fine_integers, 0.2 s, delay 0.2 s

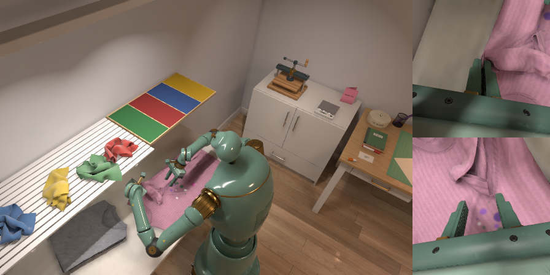R 443 125 870, 18 52 -83, 93 -36 -3, 46. L 530 280 913, 46 -52 -72, -88 -16 -44, 3. Base. Camera -282 897 2302, 38 -60 -70, -80 -60 8
44312,12456,86960,-22466,-15268,-6553,4569,53002,28010,91299,20503,-19961,11473,347,0,0,0

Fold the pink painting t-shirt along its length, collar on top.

43785,13477,87420,-24191,-11987,-5444,4474,53001,27993,91318,20503,-19961,11483,560,17,-21,3
